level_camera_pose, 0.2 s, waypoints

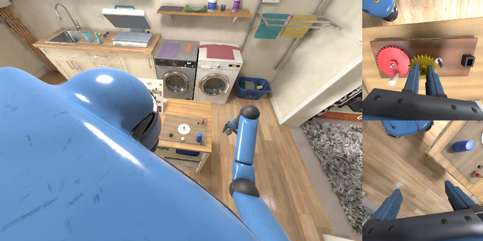R 303 648 330, 0 100 0, -67 0 74, 94. L -390 801 496, 0 100 0, -92 0 39, 19. Base. Camera 886, 0 83 56, 100 0 0
R576662332500600500433500574094 L403700374500600500408500539019 B500500500

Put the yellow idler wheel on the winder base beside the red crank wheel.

L403700374499600501408499539011
